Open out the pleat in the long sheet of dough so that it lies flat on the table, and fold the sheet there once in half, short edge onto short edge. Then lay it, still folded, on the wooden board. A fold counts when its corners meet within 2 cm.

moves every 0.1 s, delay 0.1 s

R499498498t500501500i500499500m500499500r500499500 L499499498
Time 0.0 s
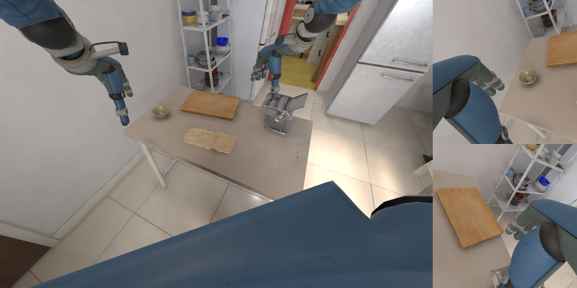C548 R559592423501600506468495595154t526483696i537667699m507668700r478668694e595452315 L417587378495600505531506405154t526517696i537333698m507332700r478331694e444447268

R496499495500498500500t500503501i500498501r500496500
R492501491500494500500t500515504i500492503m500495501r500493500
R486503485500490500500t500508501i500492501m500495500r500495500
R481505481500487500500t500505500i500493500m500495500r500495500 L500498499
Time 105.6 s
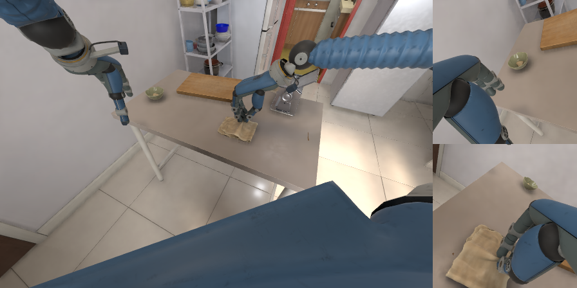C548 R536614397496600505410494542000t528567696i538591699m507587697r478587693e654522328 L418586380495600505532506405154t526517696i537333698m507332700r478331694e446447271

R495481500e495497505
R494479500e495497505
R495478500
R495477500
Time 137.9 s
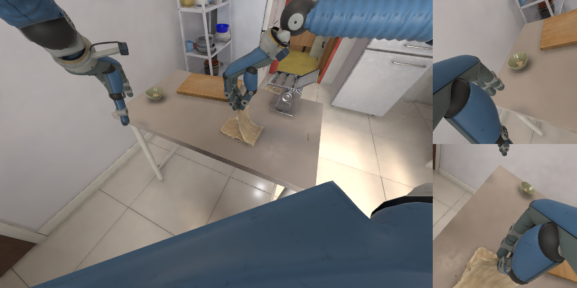C548 R528593391505600501412504547000t527566696i536590699m507587697r478586694e647515334 L418586380495600505532506405154t526517696i537333698m507332700r478331694e446447271

hold
R497502500
R494506502
R490511505499500499500
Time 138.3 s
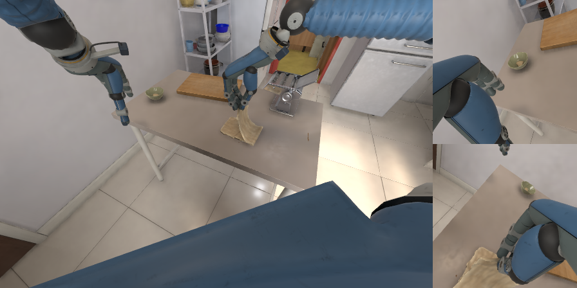C548 R528593392506600501412505547000t527566696i536590699m507587697r478586694e647515334 L418586380495600505532506405154t526517696i537333698m507332700r478331694e446447271

R488515507499500498500
R485518508499500497500
R484521507499500497500
R484521508499500497500e476503520
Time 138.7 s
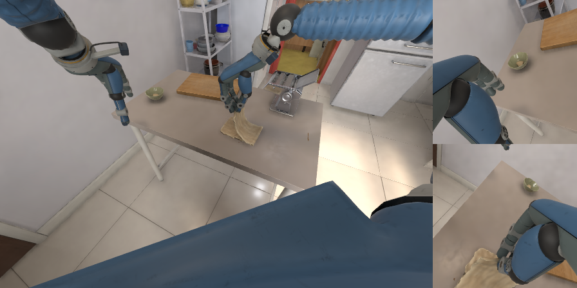C548 R524598394508600499412508547000t527566696i536590699m507587697r478586694e642514338 L418586380495600505532506405154t526517696i537333698m507332700r478331694e446447271

R484521508499500497500
R485522508
R485523507499500498500
R486522507500500498500
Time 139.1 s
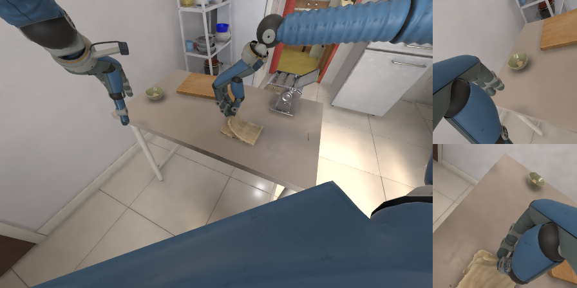C548 R520605397512599497412512546000t527566696i536590699m507587697r478586694e634513344 L418586380495600505532506405154t526517696i537333698m507332700r478331694e446447270

R488521506499500497500
R490519505
R492518504
R494516503e492511508
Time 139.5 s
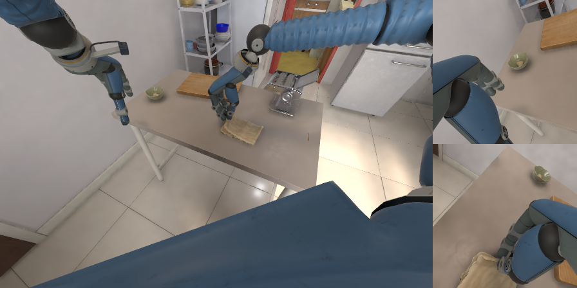C548 R516613399515599495413516546000t527566696i536590699m507586697r478586694e627514348 L418586380495600505532506405154t526517696i537333698m507332700r478331694e447447270

R496513502
R497508500
hold
hold
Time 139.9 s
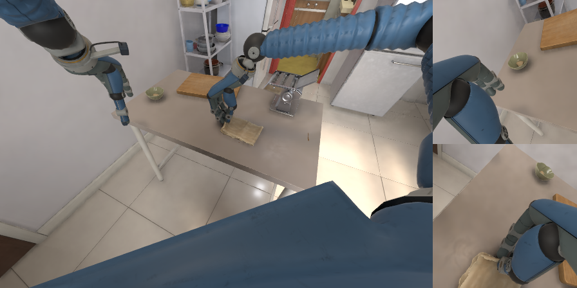C548 R515618400515599495413516546000t527566696i536590699m507586697r478586694e625516350 L418586380495600505532506405154t526517696i537333698m507332700r478331694e446447270

hold
hold
R499501500502500502500
R498503500503500504500
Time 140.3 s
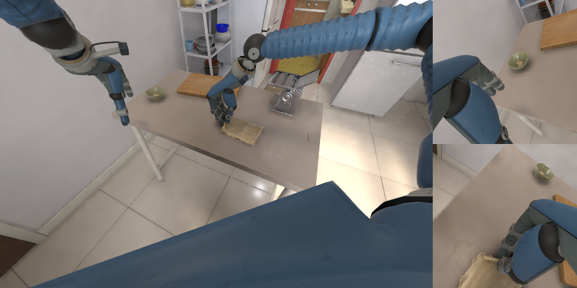C548 R515618400515599495413515546000t527566696i536590699m507586697r478586694e626517350 L418586380495600505532506405154t526517696i537333698m507332700r478331694e446447270

R498505500503500506500
R498504499503500506500
R499503499t501510496i500492497m500501500r500502500
R499501499t500498500i500499499m500505501r500506500
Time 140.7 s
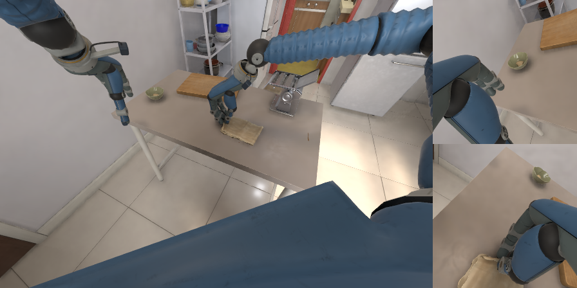C548 R514620400509600499412509547000t527566696i536590699m507586697r478586694e628518349 L418586380495600505532506405154t526517696i537333698m507332700r478331694e446447270

R499500499501500501500t499490502i500504500m500508502r500509500
Rt499488502i500505500m500507502
Rt500489502i501505501
Rt500493501i500505501m500504501r500504500
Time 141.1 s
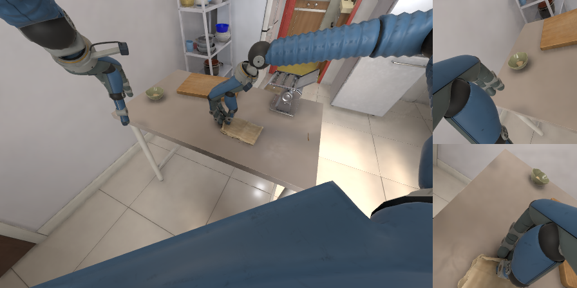C548 R514620401508600500412507547012t526556697i537594699m507594699r478595694e630519348 L418586380495600505532506405154t526517696i537333698m507332700r478331694e446447270

Rt500494500i500506500m500506500r500506500
Ri500505500r500506500
hold
Rt500497500i500503500m500504500r500504500
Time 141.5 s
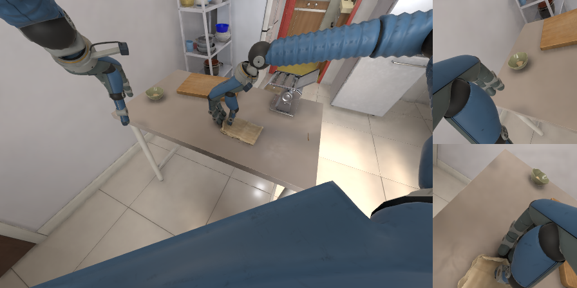C548 R514620401508600500412507547025t526549698i537600699m507600699r478601694e630519348 L418586380495600505532506405154t526517696i537333698m507332700r478331694e446447270

R500496499t500495500i500505500m500506500r500505500
R500494499i500504500m500504500r500504500
R501489499501500502500t501495500i500505500m500505500r500505500
R502486498502500504500r500503500
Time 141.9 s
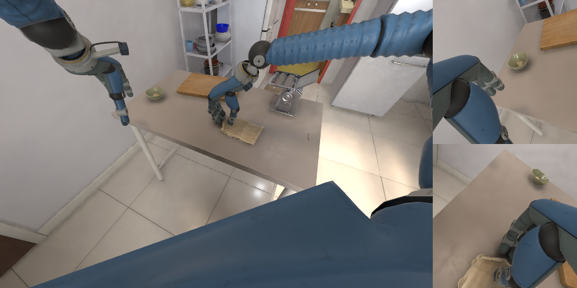C548 R514620401508600500412507547034t526545698i537605700m507605699r478606694e630519348 L418586380495600505532506405154t526517696i537333698m507332700r478331694e446447270

R504482497503500506500
R505481496503500507500t500499500
R504484496503500505500
hold
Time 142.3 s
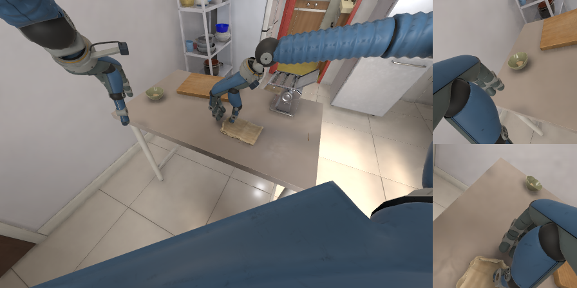C548 R515615400501600503412500547039t527542698i537608699m507608699r478609694e635519345 L418586380495600505532506405154t526517696i537333698m507332700r478331694e446447270

hold
hold
hold
hold
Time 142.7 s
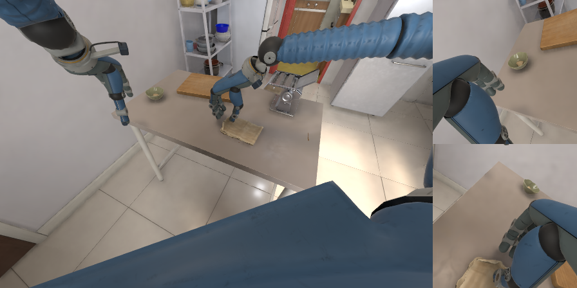C548 R515614400500600504412498547040t527542698i537608699m507608699r478609694e637519343 L418586380495600505532506405154t526517696i537333698m507332700r478331694e446447271

R505496495500500501500t500498500i500501500m500501500r500501500
R510493492t500497500i500503500m500503500r500503500
R516491489501500502500m500502500
R520491488501500502500e521509484
